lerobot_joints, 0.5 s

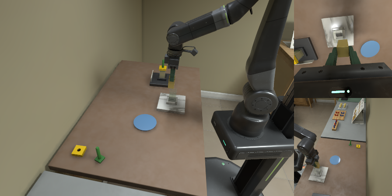R joints 21 18 100 0 62 -6, 396 -195 189, 0 1 -100, 26 97 1, 31. Torso joints 482. Camera 579 595 663, -6 -79 -60, -100 6 1
{"j1.pos": 20.7, "j2.pos": 18.5, "j3.pos": 99.6, "j4.pos": 0.4, "j5.pos": 61.9, "j6.pos": -6.0, "grip.pos": 28, "t1.pos": 482.5}

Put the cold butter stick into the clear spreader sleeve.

{"j1.pos": 23.4, "j2.pos": 20.4, "j3.pos": 102.8, "j4.pos": 0.1, "j5.pos": 56.9, "j6.pos": -8.6, "grip.pos": 25, "t1.pos": 482.5}
